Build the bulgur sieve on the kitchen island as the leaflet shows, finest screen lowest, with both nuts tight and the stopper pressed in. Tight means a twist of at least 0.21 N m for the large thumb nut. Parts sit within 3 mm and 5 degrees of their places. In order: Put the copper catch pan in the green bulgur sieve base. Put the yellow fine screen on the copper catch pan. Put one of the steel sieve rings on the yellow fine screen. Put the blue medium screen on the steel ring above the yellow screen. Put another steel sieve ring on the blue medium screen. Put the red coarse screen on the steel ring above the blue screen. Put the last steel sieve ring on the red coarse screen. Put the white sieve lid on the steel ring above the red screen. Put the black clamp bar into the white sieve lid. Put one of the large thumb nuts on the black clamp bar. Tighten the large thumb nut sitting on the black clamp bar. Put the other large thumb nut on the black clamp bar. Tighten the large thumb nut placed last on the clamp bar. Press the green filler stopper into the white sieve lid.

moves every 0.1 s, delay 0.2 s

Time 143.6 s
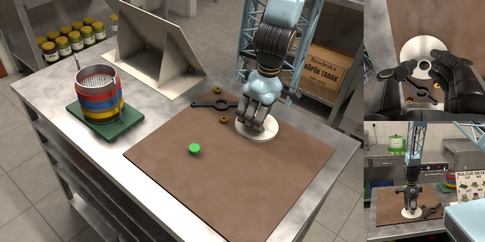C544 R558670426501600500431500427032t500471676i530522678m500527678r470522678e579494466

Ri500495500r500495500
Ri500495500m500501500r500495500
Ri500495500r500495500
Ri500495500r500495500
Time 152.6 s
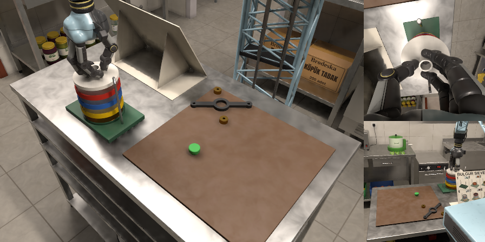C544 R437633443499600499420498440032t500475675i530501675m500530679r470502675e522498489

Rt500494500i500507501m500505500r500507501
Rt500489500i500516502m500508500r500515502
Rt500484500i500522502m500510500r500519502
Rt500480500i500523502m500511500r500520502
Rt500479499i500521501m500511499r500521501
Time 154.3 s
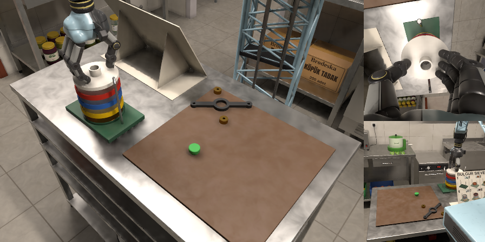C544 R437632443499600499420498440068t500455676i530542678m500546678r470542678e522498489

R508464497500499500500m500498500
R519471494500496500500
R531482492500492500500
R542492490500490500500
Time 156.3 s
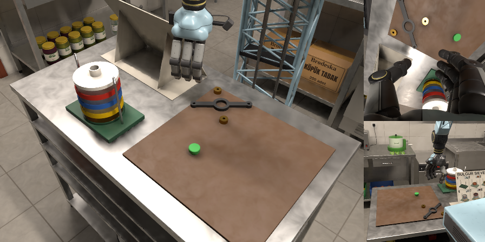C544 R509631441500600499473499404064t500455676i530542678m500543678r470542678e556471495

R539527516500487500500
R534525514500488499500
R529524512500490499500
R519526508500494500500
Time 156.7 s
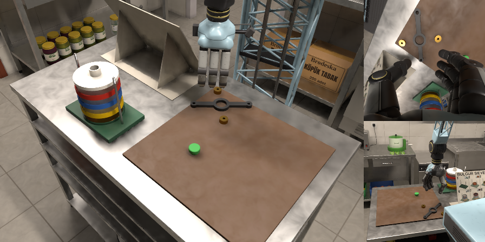C544 R525642447500600500490499400064t500455676i530542678m500543678r470542678e558471494

R512527506500497500500
R504526503
R501523501
R500520500
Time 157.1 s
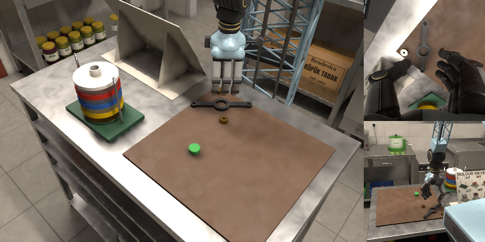C544 R533652451500600500499500400064t500455676i530542678m500543678r470542678e557475489

R501516500
R500510500500500500500
R500506501
hold
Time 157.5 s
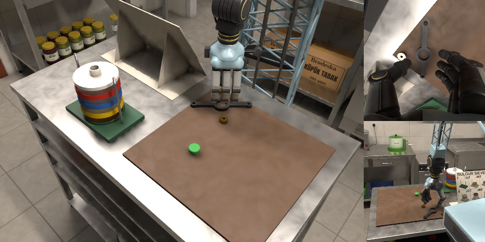C544 R533660451500600500498500400064t500455676i530542678m500543678r470542678e554481484

hold
hold
R500500500
R500502499
R500504499
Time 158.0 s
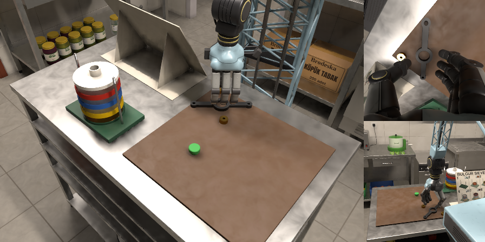C544 R533661451500600500498500400064t500455676i530542678m500543678r470542678e553483483

R501506500
R501506501
R501506501499500500500
R500506500
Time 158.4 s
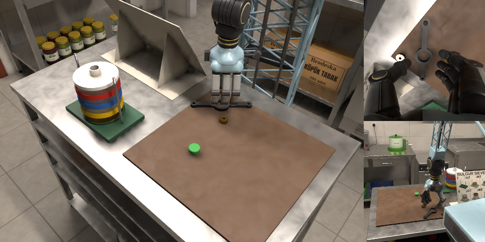C544 R533663451500600500498500400064t500455676i530542678m500543678r470542678e553484482

R500506500
R500506500
R500505500
R499505500
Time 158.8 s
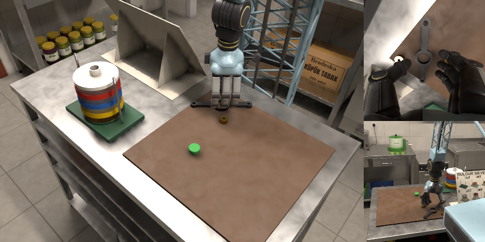C544 R533665451500600499498499400064t500455676i530542678m500543678r470542678e551485481

R500506500
R500506500
R500506500
R500506500
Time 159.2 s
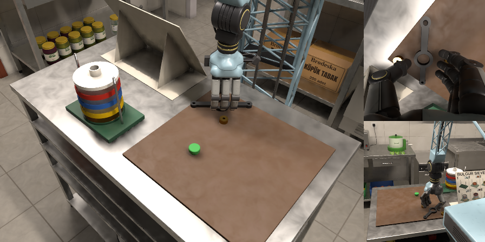C544 R533668450500600499498499400064t500455676i530542678m500543678r470542678e551487480

R500506501
R500505501
R500505501
R500505500
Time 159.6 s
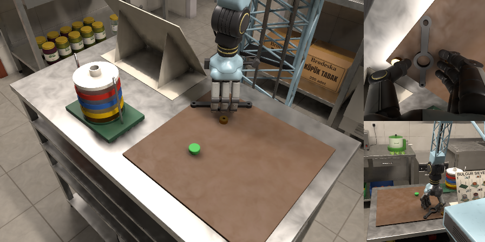C544 R533670451500600499498499400064t500455676i530542678m500543678r470542678e550489478

R500504500
R500503500
hold
R500501500
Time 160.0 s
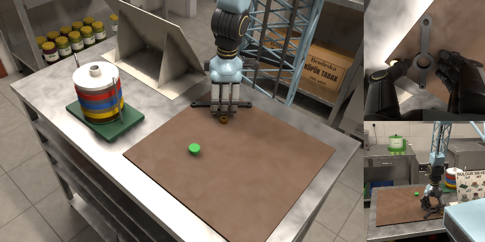C544 R533672451500600499498499400064t500455676i530542678m500543678r470542678e549491477

R500501499
R500502500
R500502500
R500500500
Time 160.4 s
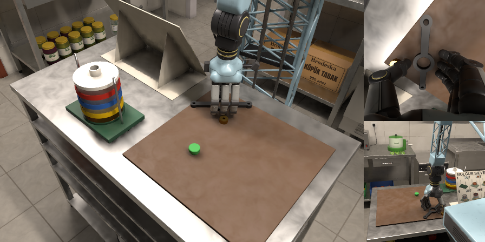C544 R533672451500600499498499400064t500455676i530542678m500543678r470542678e549491477

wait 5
Rt500502500i500498500m500498500r500498500
Rt500505500i500495500m500495500r500495500
hold
Rt500505500i500495500m500495500r500495500
R499501500t500505500i500495500m500495500r500494500
Rt500501500i500495500m500494500
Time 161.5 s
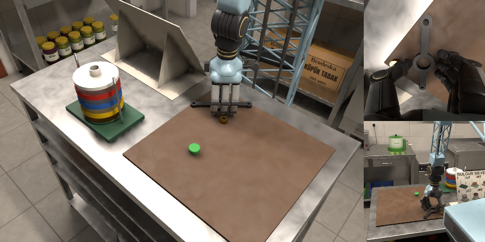C544 R533672451500600499498499400058t500458676i530539678m500539678r470539678e549491477

Rt500499500i500495500m500499500r500494500
R500501500t500499500i500495500r500494500
Ri500495500r500494500
Ri500495500r500494500
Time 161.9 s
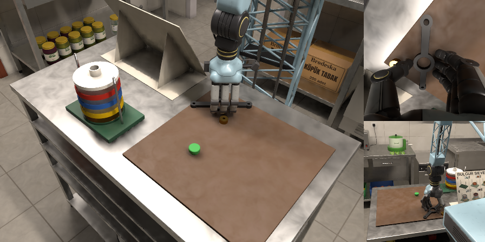C544 R533672451500600499498499400054t500459676i530533678m500536678r470533678e549491477

Ri500495500r500494500
Ri500495500r500494500
Ri500495500r500494500
Ri500495500r500494500
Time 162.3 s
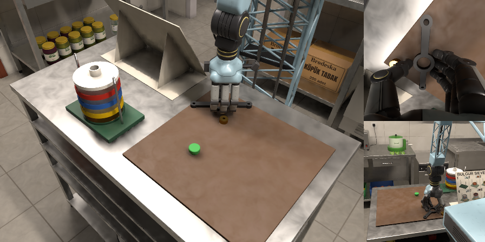C544 R533672451500600499498499400054t500459676i530527678m500536678r470526678e549491477

Ri500495500r500494500
Ri500495500r500499500
Ri500495500
Ri500495500
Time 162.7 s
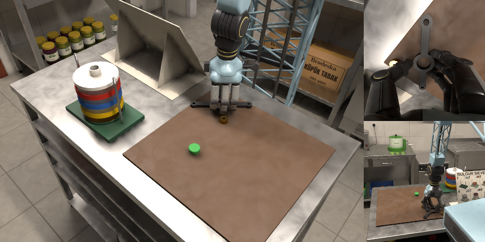C544 R533672450500600499498499400054t500459676i530522678m500536678r470520679e549491477

Rt500503499i500499499m500498499r500497499
Rt500507499i500498499m500496499r500495499
Rt500512498i500496498m500494499r500493498
Rt500513498i500495498m500494499r500493498
Rm500494499r500493498
Ri500494499m500493499
hold
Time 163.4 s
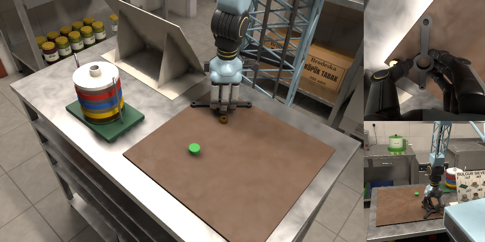C544 R533672451500600500498500400051t500460676i530518678m500535678r470519678e549491477

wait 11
R500497500
R500494500
R500492500
R500491500
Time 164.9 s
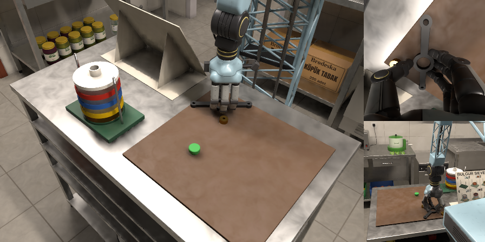C544 R533672451500600499498499400051t500460676i530518678m500535678r470518678e549491477

R500491500
R500491500
hold
hold
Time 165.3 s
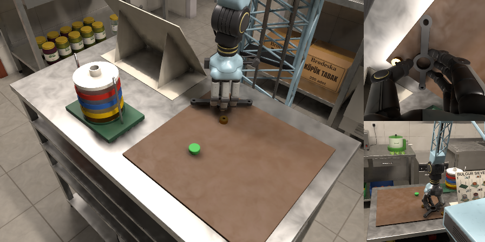C544 R533669450500600499498499400051t500460676i530518678m500535678r470518678e550489479

hold
hold
hold
R499495500
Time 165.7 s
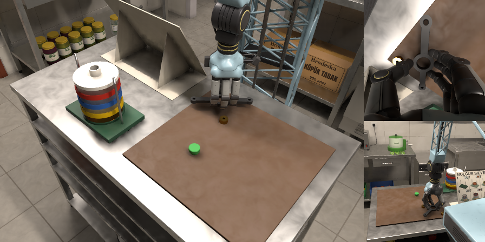C544 R533668450500600499498499400051t500460676i530518678m500535678r470518678e550488479

R498491498
R498485497
R498481496
R497475494
R494471493
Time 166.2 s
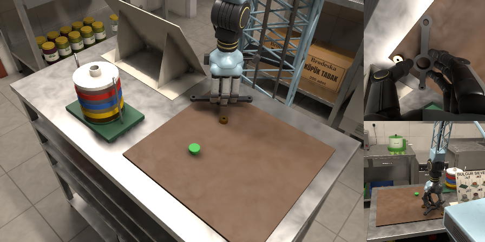C544 R533665450500600499498499400051t500460676i530518678m500534678r470518678e551485481

R489468488500503500500
R485467484500506500500
R481468479500508500500
R479469477500510500500
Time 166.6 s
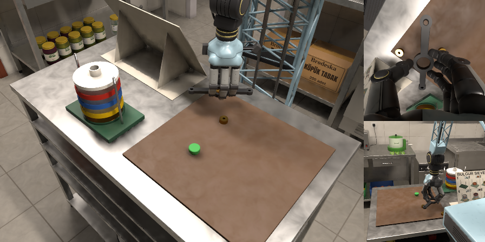C544 R530654447500600499497499400051t500460676i530517678m500534678r470518678e554478487

R477471476500510500500
R476472476500510500500
R475472477500510500500
R475472477500511500500
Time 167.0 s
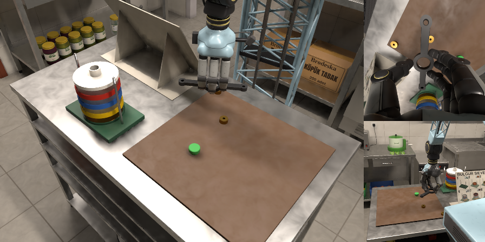C544 R522641438500600499484499401051t500460676i530518678m500534678r470518678e557474490

R475472477500511500500
R475472476500511500500
R476472476500510500500
R477473478500510501500
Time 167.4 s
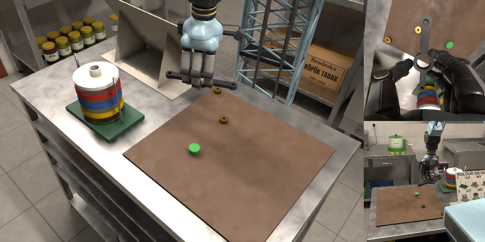C544 R512630429500600499470499405051t500460676i530518678m500534678r470518678e557474491

R476476481500510501500
R474479485500510500500e499506494
R470483492500508500500e493506496
R467487498500506500500e489506498
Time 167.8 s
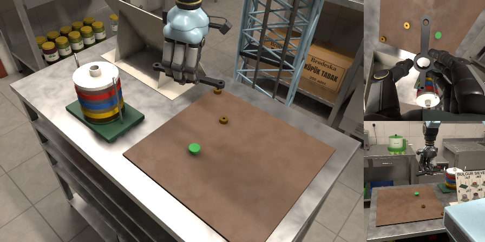C544 R503620420499600499456499410051t500460676i530518678m500534678r470518678e557475489

R464492506500505500500
R461496512500504500500
R459498516500504500500
R458499518499504501500
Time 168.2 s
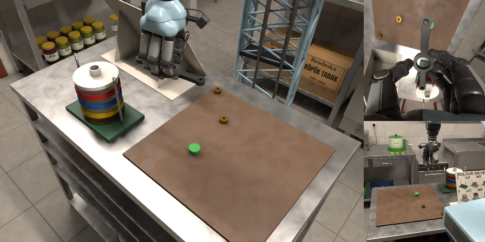C544 R490614419500600500448500415051t500460676i530518678m500534678r470518678e553477488

R458499518499504501500
R459499518500504500500i500494497m500494499
R460498518500504500500
R462499518500504500500
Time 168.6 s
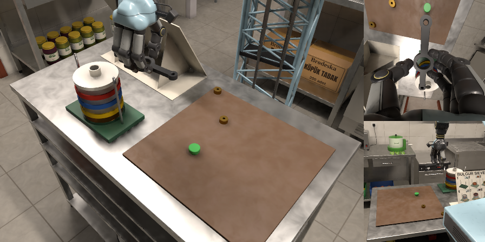C544 R473614426499600499443499418051t500460676i530518678m500534678r470518678e545480490

R462499518500504501500
R461498518500504501500
R460499516500503501500
R462500515500503500500
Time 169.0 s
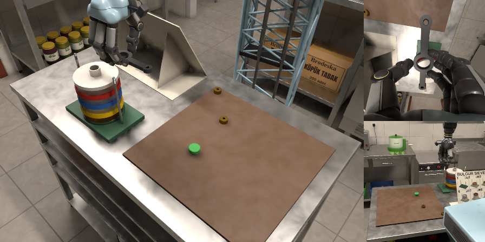C544 R458614433500600500439499421051t500460676i530517677m500534678r470518678e537483492

R466501513500503500500
R470501512499503500500
R478505509499502501500
R485509507500502501500
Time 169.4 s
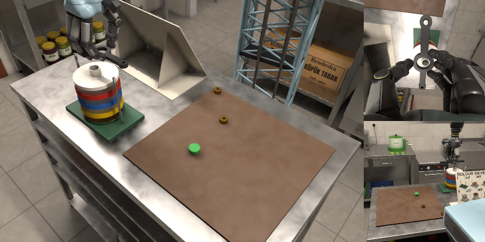C544 R442613439500600500435500424051t500460676i530517677m500534678r470518678e528488494

R494514502
R498515501e497509494
R500513500e498507495
R500510500e498505496
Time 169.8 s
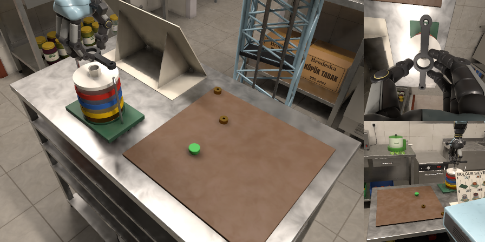C544 R436617442499600500433499425051t500460676i530517677m500534678r470518678e523492494

R500508500e498503498
R500505501e498503498
R500502501e499502499
hold
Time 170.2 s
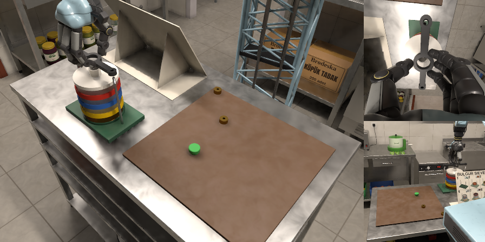C544 R436622442499600500433499426051t500460676i530517677m500534678r470518678e523494493

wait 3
R501500500500500499500
R501502501
R500504501501500499500i500496498r500494498
R500504501
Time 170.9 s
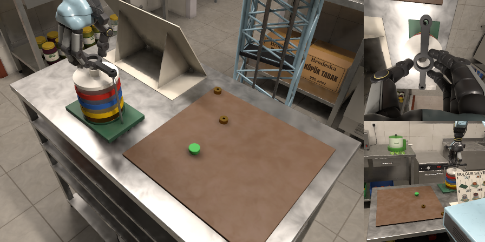C544 R436622442499600500433499425051t500460676i530517677m500534678r470518678e522494492

R500503500
R500502500
R500502500
R500502500
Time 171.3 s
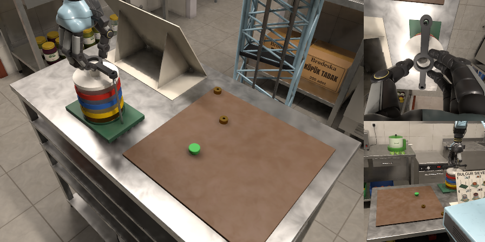C544 R436624442500600500433500425051t500460676i530518677m500535678r470518678e522496492

R500503500
hold
R500502500
R501502500
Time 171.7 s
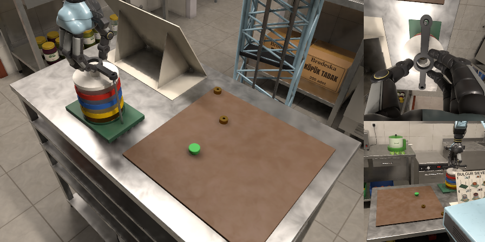C544 R436625442500600500433500425051t500460676i530517677m500535678r470518678e521496492

R501503500
R501503500
R500503500
R500503500
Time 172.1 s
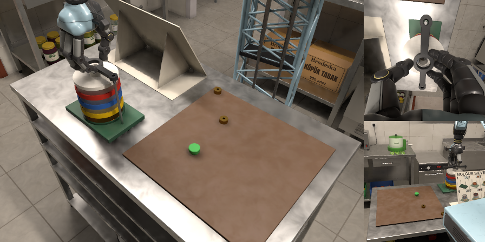C544 R436626442500600500433500425051t500460676i530517677m500535678r470518678e521497492

R500503500
R500502500
R500503500
R500502500
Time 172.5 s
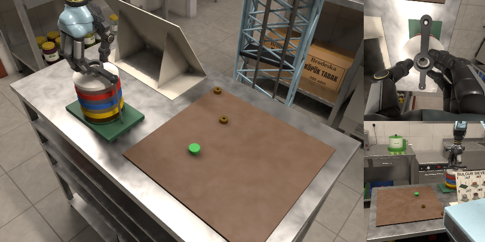C544 R436628442500600500433500425051t500460676i530517677m500535678r470518678e521497491

R500502500
R500502500
R500502500
R500502500
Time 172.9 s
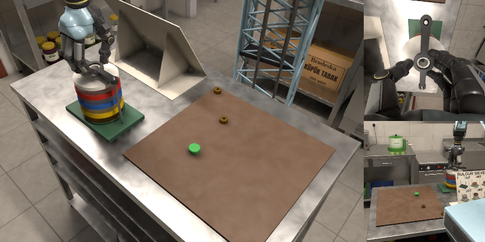C544 R436629442500600500433500425051t500460676i530517677m500535678r470518678e520498491

R500502500
R501503500
R500503500
R500502500
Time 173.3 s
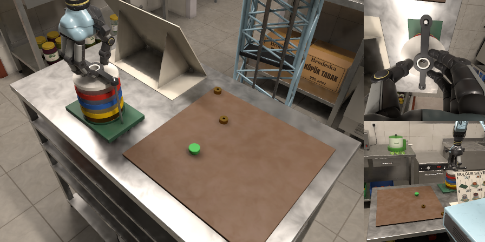C544 R436630442500600500433500425051t500460676i530517677m500535678r470518678e520499491

R500502500t500512497i500497499
R500502501
R500503501
R500503501
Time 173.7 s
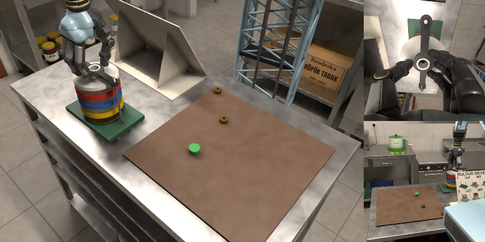C544 R436631442500600500433500425051t500460676i530517677m500535678r470518678e520499491

R501503500
R501502500
R501502500
R500503500
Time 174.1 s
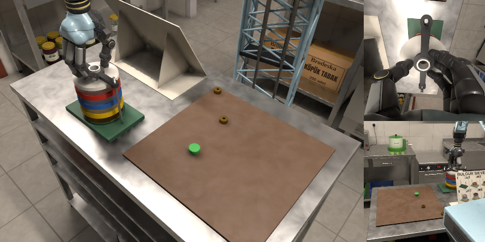C544 R436632442500600500433500425051t500461676i530518677m500535678r470519678e519500491

R500503500
R500499500
hold
hold
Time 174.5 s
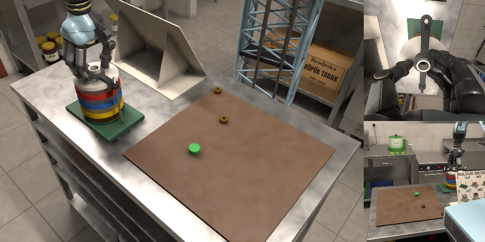C544 R436633442500600500433500425051t500461676i530518677m500535678r470518678e519500490

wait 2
R500500500i500496499m500493498
Rt500511498i500497500
Rt500505499i500498500m500497499r500497499
R500501500t500499500i500500499m500500501r500501500
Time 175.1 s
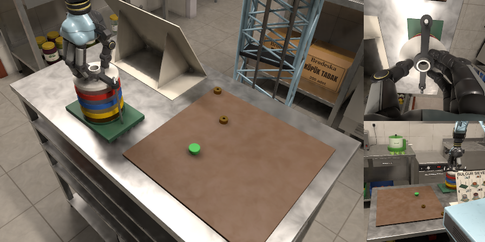C544 R436633442500600500433500425051t500461676i530518677m500535678r470518678e519500490

Ri500501499m500501500
Rm500501500r500501500
Rt500499500i500502500m500502500r500501500
Rt500498500i500503500m500503500r500502500
Rt500494500i500508501m500507500r500508500
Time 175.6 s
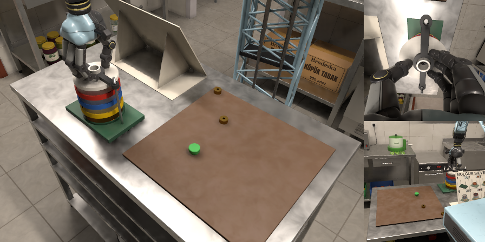C544 R436633442500600500433500425054t500459676i530519677m500536678r470520678e519500490

Rt500490500i500515501m500511500r500516500
Rt500489500i500520501m500515500r500524499
Ri500519500m500515500r500527498
Rt500496500i500513500m500512500r500524498
Rt500499500r500507500
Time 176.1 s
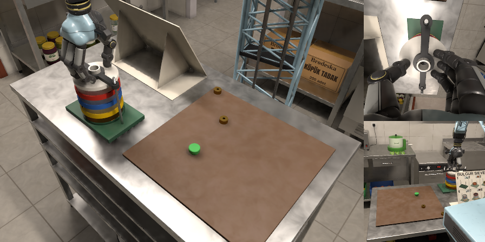C544 R436633442500600500433500426071t500451676i530533678m500545678r470533678e519500490

Rt500502500i500505500r500497501
Rm500500499r500493502
Rt500503500i500504501m500498500r500495501
R500498500t500503500m500496500
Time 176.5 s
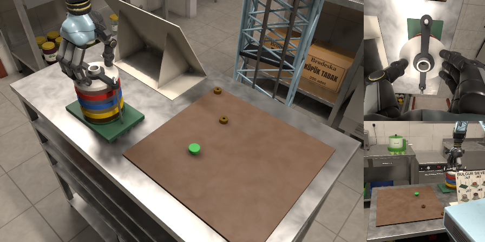C544 R436633442500600500433500425086t500447676i530544678m500556678r470551677e519500490

R500491500t500504500i500501501m500493501r500498500
R501481499t500503500m500493500
R503469499i500498500m500494500
R508464499500499500500m500495500
